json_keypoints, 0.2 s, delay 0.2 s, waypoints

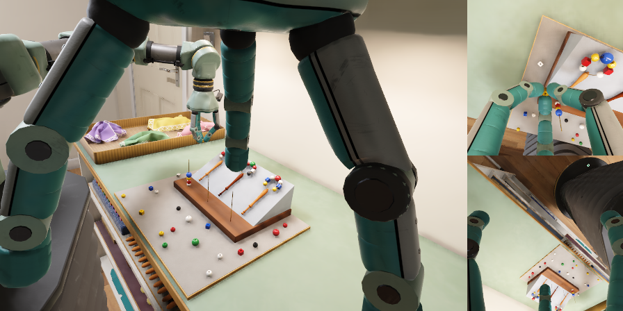R 330 -170 360, 0 0 -100, -57 82 0, 142, tips 0 -82 147, 71 41 147, -71 41 147. L 459 516 142, 0 1 -100, 96 -30 0, 6, tips 0 11 146, 9 -5 147, -10 -6 146. Base. Camera 299 -282 448, 29 87 -41, 95 -29 7
{"right": {"points": [330.0, -170.4, 480.4, 376.2, -236.5, 360.1, 283.1, -103.8, 360.7], "thumb": [0.0, -81.8, 146.7], "index": [70.7, 40.7, 146.7], "middle": [-70.7, 40.7, 146.7]}, "left": {"points": [459.1, 514.9, 262.4, 471.8, 511.7, 142.4, 446.7, 519.4, 142.4], "thumb": [0.0, 11.2, 146.1], "index": [9.4, -5.2, 146.5], "middle": [-9.9, -5.7, 146.2]}, "base": [0.0, 0.0, 0.000]}

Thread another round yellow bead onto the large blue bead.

{"right": {"points": [329.8, -171.2, 480.4, 375.4, -237.5, 360.0, 283.8, -103.8, 360.7]}, "left": {"points": [417.8, 448.1, 266.5, 427.3, 445.3, 146.5, 408.1, 450.8, 146.5], "thumb": [0.0, 8.4, 144.9], "index": [6.0, -3.4, 145.0], "middle": [-6.2, -3.8, 145.0]}, "base": [0.2, 0.0, 0.000]}
